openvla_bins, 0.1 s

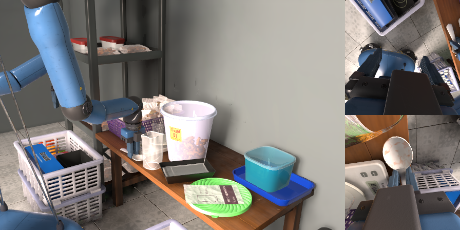R -169 166 1470, -5 93 38, -78 20 -59, 18. L -432 -39 1422, -2 94 33, 99 7 -14, 94. Camera 1082, 2 -94 -33

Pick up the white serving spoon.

129 129 128 128 127 128 95 128 128 128 128 128 128 255
